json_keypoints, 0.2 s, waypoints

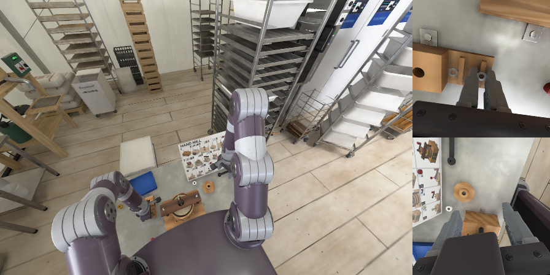R 334 -281 281, 0 0 -100, -94 -35 0, 68. L 365 199 26, 0 0 -100, -100 1 0, 15. Base. Camera 17 -31 979, 63 -27 -73, -39 -92 0
{"right": {"points": [333.6, -280.8, 401.3, 375.0, -266.0, 281.3, 292.3, -296.5, 281.4]}, "left": {"points": [364.6, 199.0, 145.5, 347.4, 199.0, 25.5, 382.1, 198.5, 25.5]}, "base": [0.0, 0.0, 0.000]}

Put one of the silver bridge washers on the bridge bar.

{"right": {"points": [333.5, -280.7, 401.4, 375.0, -265.9, 281.4, 292.3, -296.4, 281.4]}, "left": {"points": [365.0, 199.2, 161.7, 354.8, 199.1, 41.7, 375.1, 198.7, 41.7]}}
